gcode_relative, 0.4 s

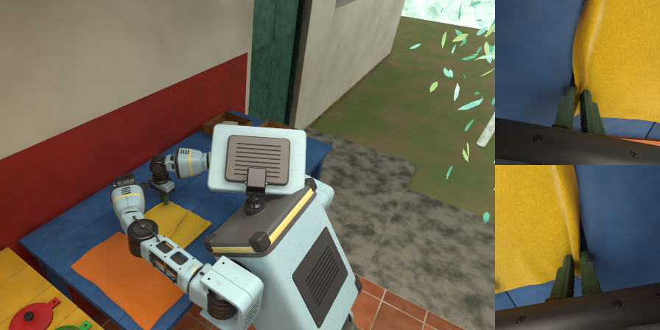R 673 -81 15, -3 0 -100, 100 -2 -3, 10. L 677 85 15, -4 0 -100, -100 2 4, 10. Base. Camera -262 712 1090, 43 -69 -59, -83 -56 5

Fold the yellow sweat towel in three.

T1 G91 G1 X0.1 Y0.5 Z-0.9 A0.0 B0.0 C0.0 S5.4
T2 G91 G1 X-1.1 Y0.5 Z-0.1 A0.0 B0.0 C0.0 S5.2
